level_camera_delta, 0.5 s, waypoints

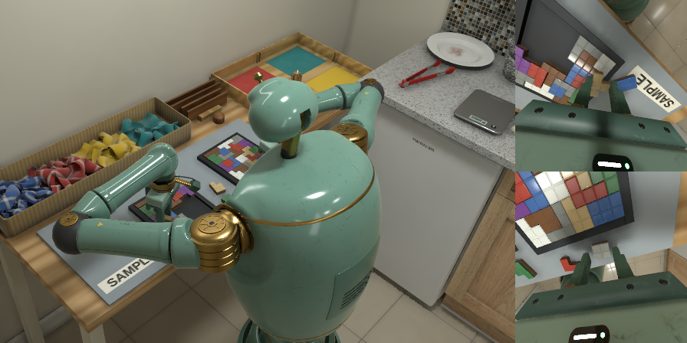R 153 1168 1331, 0 100 -1, 74 0 67, 40. L -158 1146 1068, 0 100 0, -31 0 -95, 31. Base. Camera 1215, 6 67 74, 100 -9 0

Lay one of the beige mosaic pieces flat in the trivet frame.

R500500500500500500500 L539503573501538500497 B500500500
